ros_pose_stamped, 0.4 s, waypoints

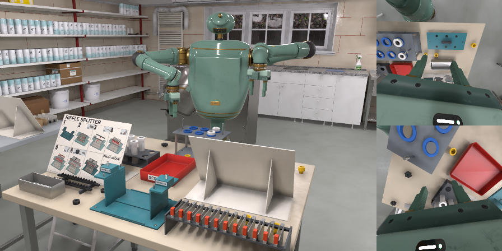R 431 -187 252, 0 0 -100, 85 53 1, 60. L 381 251 375, 0 0 -100, 42 91 0, 58. Base. Camera 2051 271 663, -94 -22 -27, -23 97 1
right_pose: {position: {x: 0.4314, y: -0.1872, z: 0.2518}, orientation: {x: 0.484, y: 0.875, z: 0.003, w: 0.001}}
right_gripper: {position: 0.0598}
left_pose: {position: {x: 0.3808, y: 0.2514, z: 0.3753}, orientation: {x: -0.216, y: -0.976, z: 0.001, w: 0.002}}
left_gripper: {position: 0.0577}
base: {forward: 0.0000, left: 0.0000, turn_left: 0.000}

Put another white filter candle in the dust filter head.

right_pose: {position: {x: 0.4926, y: -0.3215, z: 0.2394}, orientation: {x: 0.484, y: 0.875, z: 0.002, w: 0.000}}
left_pose: {position: {x: 0.3809, y: 0.2516, z: 0.3752}, orientation: {x: -0.216, y: -0.976, z: 0.000, w: 0.002}}
